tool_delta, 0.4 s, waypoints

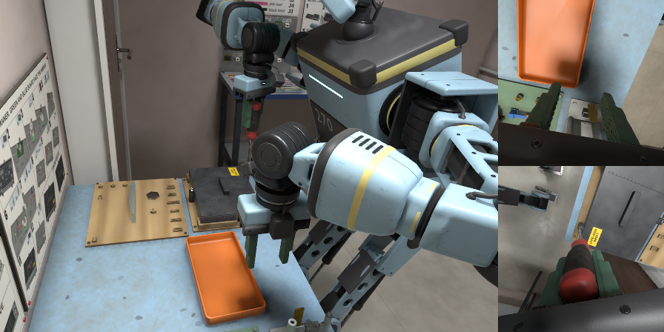R 39 357 891, -1 100 0, -68 0 -73, 29. L 71 440 478, 0 100 0, 96 0 28, 50. Base. Camera 1399, 4 48 88, 100 -9 0

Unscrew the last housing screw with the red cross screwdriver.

R501501503500499387471 L500500500 B500500500
